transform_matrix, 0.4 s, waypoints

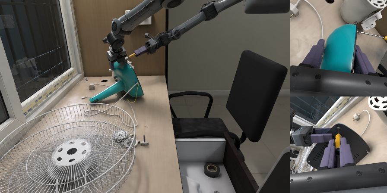R 655 175 206, 51 80 -32, 51 -58 -63, 12. L 692 326 166, 42 -49 -76, -48 -84 28, 60. Base. Camera -49 1216 461, 49 -78 -40, -85 -52 -3
right matrix: 0.693 0.510 0.510 0.655 -0.158 -0.583 0.797 0.175 0.704 -0.633 -0.323 0.206; gripper: 0.012
left matrix: 0.771 -0.475 0.423 0.692 -0.245 -0.836 -0.491 0.326 0.587 0.275 -0.761 0.166; gripper: 0.060
base: 0.000 0.000 0.000

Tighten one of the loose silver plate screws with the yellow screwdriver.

right matrix: 0.823 -0.239 0.516 0.655 -0.563 -0.219 0.797 0.179 -0.078 -0.946 -0.315 0.205; gripper: 0.000
left matrix: 0.777 -0.485 0.401 0.686 -0.247 -0.821 -0.514 0.321 0.579 0.301 -0.758 0.159; gripper: 0.024
